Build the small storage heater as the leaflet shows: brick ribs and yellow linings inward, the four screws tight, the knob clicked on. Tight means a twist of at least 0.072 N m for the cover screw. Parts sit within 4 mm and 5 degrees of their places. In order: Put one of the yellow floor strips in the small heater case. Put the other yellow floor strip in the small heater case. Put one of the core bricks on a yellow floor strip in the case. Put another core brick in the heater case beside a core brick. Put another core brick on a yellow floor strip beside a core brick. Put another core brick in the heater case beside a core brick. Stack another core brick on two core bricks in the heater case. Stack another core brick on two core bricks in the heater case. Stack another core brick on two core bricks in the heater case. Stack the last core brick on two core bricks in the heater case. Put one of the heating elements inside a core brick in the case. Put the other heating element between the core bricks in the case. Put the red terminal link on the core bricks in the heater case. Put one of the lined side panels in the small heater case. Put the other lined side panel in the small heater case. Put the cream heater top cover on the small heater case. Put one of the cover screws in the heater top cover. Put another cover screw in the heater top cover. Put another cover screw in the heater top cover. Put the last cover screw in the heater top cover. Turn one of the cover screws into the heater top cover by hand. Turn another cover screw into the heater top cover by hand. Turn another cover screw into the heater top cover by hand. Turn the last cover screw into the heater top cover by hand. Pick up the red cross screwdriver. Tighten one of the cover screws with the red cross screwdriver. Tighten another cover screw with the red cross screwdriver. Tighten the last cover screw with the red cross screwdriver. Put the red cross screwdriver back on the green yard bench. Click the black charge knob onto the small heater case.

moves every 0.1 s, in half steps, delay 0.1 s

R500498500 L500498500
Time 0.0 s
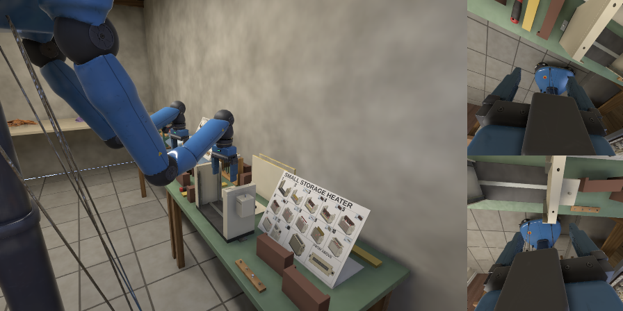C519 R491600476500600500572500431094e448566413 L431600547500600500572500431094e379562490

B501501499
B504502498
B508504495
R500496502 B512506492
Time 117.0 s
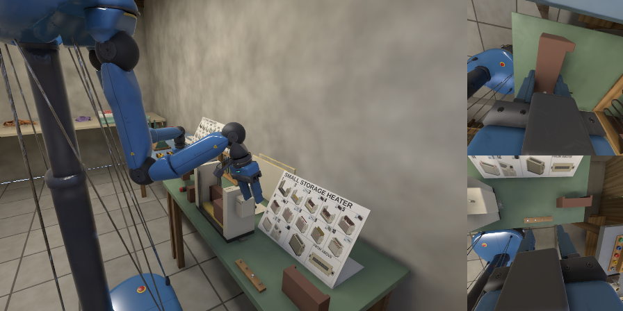C519 R518599430529596498562479425047e428575434 L412646622500600500585500553040e376570553

R497476496e498478500 L500464498e500478502
hold
L500486498
hold
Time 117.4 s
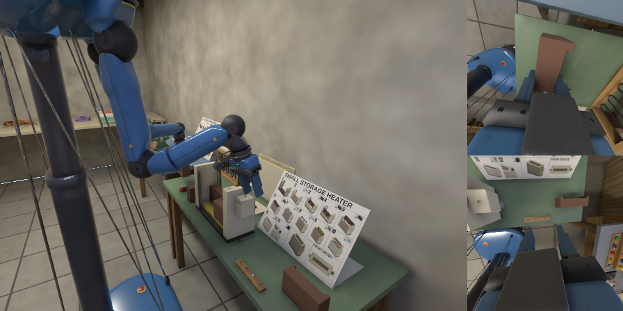C519 R518595430530596498562479425047e427570434 L412641622500600500585500553040e376565553

hold
hold
L519476494
L543470490
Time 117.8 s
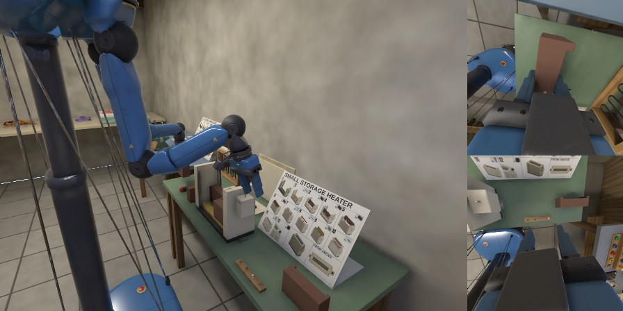C519 R518595430529596498562479425047e427570434 L413641622500600500585500553040e376565553

L572462484
L591458476
L602452470
L599452465
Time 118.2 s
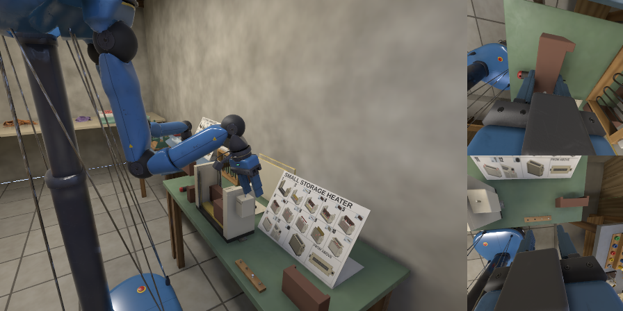C519 R518595430530596498562479425047e427570434 L427637619500600500585500553040e382563554

L596452457
L593450452
L589450446
L587450445
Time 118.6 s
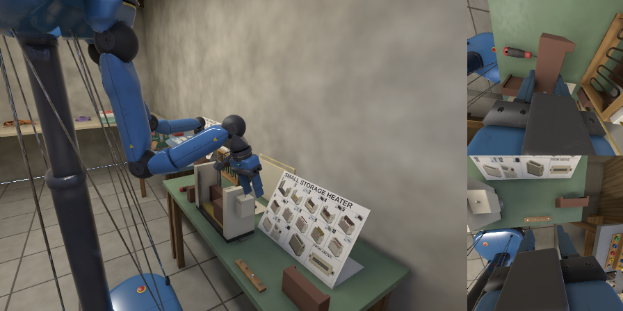C519 R518595430529596498562479425047e427570434 L449629610499600500585500553040e392560554

L584452439
L581452435
L576450430
L573450425
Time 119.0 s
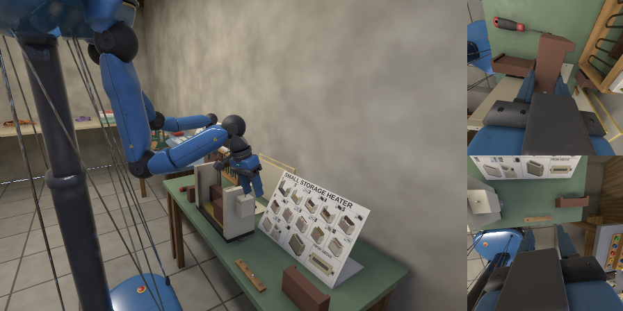C519 R518595430529596498562479425047e427570434 L468622597500600500585500553040e401557552

L568450422
L566450420
L561450417
L559450413
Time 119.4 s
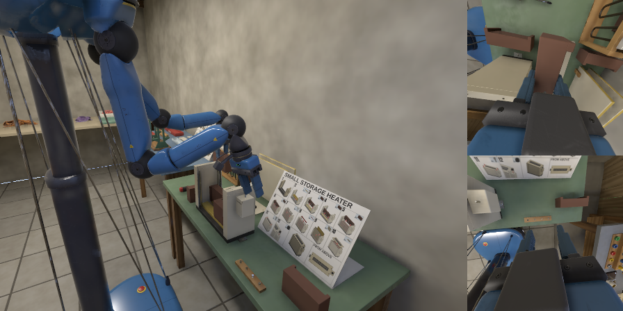C519 R518595430529596498562479425047e427570434 L484614580499600500585500553040e410553547

L552450411
R498494498 L547448407
L543450406
L539450407
